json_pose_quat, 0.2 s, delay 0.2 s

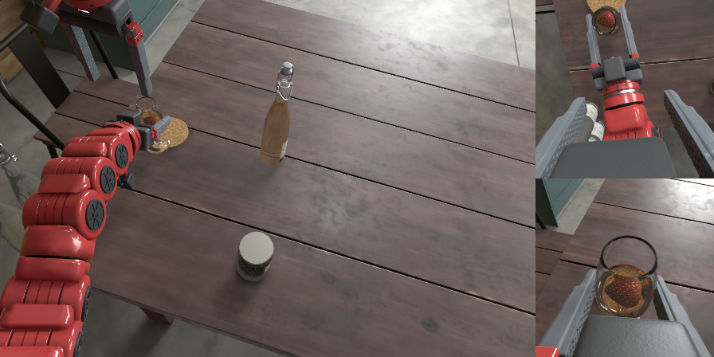R 756 29 115, 83 12 -54, 15 -99 0, 53. L 666 3 309, 0 0 -100, 0 -100 0, 80. Camera 311 -307 713, 54 8 -84, 28 -96 9
{"right": {"position": [0.756, 0.029, 0.115], "rotation": [0.035, -0.875, -0.065, -0.479], "gripper": 0.053}, "left": {"position": [0.666, 0.003, 0.309], "rotation": [0.000, -1.000, 0.000, 0.001], "gripper": 0.080}}

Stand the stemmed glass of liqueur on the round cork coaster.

{"right": {"position": [0.814, 0.037, 0.099], "rotation": [0.036, -0.875, -0.066, -0.478], "gripper": 0.050}}
